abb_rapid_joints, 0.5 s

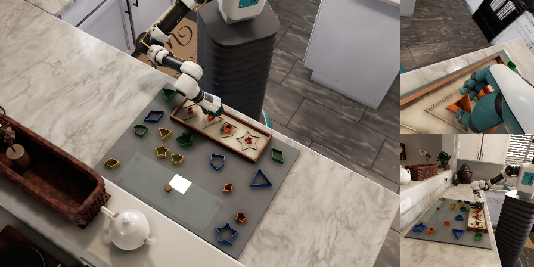R joints -3 48 124 75 -81 -40, 358 -266 72, 0 0 -100, 36 93 0, 24, tips 15 27 124, 24 67 125, 6 65 125, -10 43 57, -22 42 52. Torso joints 454. Base. Camera 1363 -679 1642, -50 18 -85, 33 94 1
MoveAbsJ [-2.9,47.5,124.2,75.4,-81.4,-40.2], vmax, fine, tool0;
g_MoveTo 24.3;
Set_thumb [15.0,26.9,124.1];
Set_index [23.5,67.1,125.4];
Set_middle [5.6,65.2,124.9];
Set_ring [-10.0,42.5,56.8];
Set_little [-22.1,41.9,51.5];
Set_torso [453.9];
Set_base [0.0,0.0,0.0];

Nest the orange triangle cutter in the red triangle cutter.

MoveAbsJ [-3.4,45.3,121.2,75.0,-81.1,-43.4], vmax, fine, tool0;
g_MoveTo 9.4;
Set_thumb [15.9,35.9,122.2];
Set_index [22.5,61.1,124.3];
Set_middle [5.7,60.4,123.2];
Set_ring [-10.0,43.5,55.8];
Set_little [-21.2,41.9,50.5];
Set_base [0.1,-0.1,0.0];
